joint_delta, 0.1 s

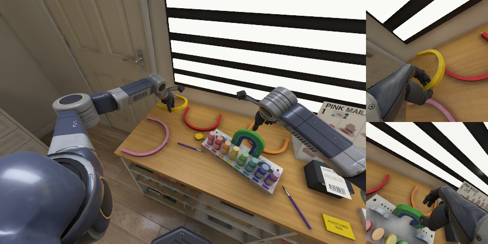R joints 22 79 -76 84 39 -90 72, 605 -95 217, 5 1 -100, 96 -28 5, 32, tips 15 23 124, 24 70 125, 6 70 125, -10 40 66, -22 39 59. L joints 48 83 -93 62 71 -56 36, 645 344 123, -10 -10 -99, -96 -26 12, 9, tips 15 -35 123, 24 -60 125, 6 -59 125, -10 -43 56, -22 -42 51. Torso joints 551. Base. Camera 109 33 653, 64 28 -72, 40 -92 0

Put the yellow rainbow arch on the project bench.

R483488493459502496510501t500500500i500500500m500500500r500500500l500500500 L485485474452456546535491t503473488i496514494m499514493r500500500l500500500 T498 B500500500
